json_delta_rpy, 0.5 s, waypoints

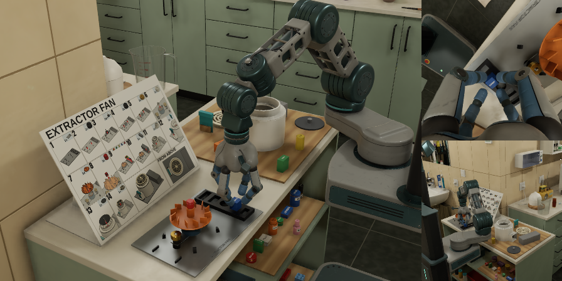R 336 331 58, 0 0 -100, 100 -8 0, 33, tips 0 -26 157, 26 0 157, 0 26 157, -26 0 157. Base. Camera -175 1287 797, 46 -75 -47, -86 -51 -1

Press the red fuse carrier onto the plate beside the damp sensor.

{"arm": {"position": {"x": -0.1, "y": -0.1, "z": 20.5}, "rotation": {"roll": 0.2, "pitch": 0.0, "yaw": -0.6}, "thumb": {"thumb_x": 0.0, "thumb_y": -0.6, "thumb_z": 0.1}, "index": {"index_x": 0.1, "index_y": 0.0, "index_z": 0.0}, "middle": {"middle_x": 0.0, "middle_y": -0.1, "middle_z": 0.0}, "ring": {"ring_x": 0.1, "ring_y": 0.0, "ring_z": 0.0}}, "base": {"forward": -0.1, "left": 0.0, "turn_left": 0.0}}
